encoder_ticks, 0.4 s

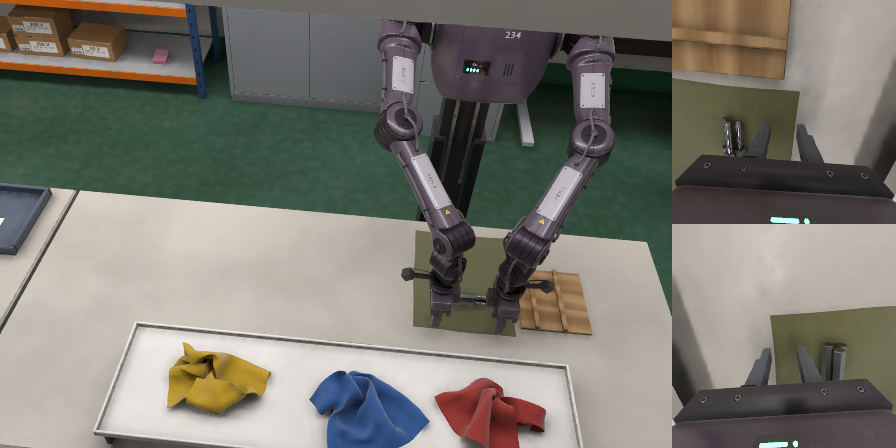R joints 69 2 -107 38 -62 0 38, 565 -77 833, 0 0 -100, -100 -1 0, 36. L joints 67 3 -102 36 -64 -3 35, 566 79 834, 0 0 -100, 100 1 0, 36. Torso joints 866. Base. Camera 1524 -283 2130, -69 -4 -72, -9 100 3
2829,2075,828,2475,1344,2051,2482,36,2812,2080,886,2459,1324,2009,2451,36,866,0,0,2048

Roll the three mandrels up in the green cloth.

2831,2086,832,2493,1343,2045,2487,36,2811,2084,888,2468,1324,2005,2455,36,866,0,0,2048
